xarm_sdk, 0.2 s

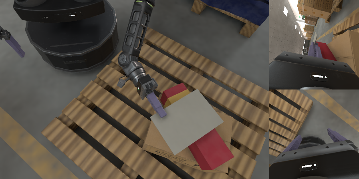R 489 -162 523, 0 0 -100, 0 -100 0, 110. L 789 394 463, 94 35 -5, -5 0 -100, 1. Camera 962 255 1050, -44 8 -90, 15 99 2
right.set_servo_cartesian([489.3, -161.7, 523.1, 179.9, 0.1, 0.0])
right.set_gripper_position(850)
left.set_servo_cartesian([789.5, 393.9, 463.3, -92.7, 1.1, -69.7])
left.set_gripper_position(10)

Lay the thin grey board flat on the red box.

right.set_servo_cartesian([489.2, -162.0, 523.0, 180.0, 0.1, 0.0])
left.set_servo_cartesian([801.2, 428.3, 449.5, -90.7, 0.1, -64.5])
left.set_gripper_position(2)
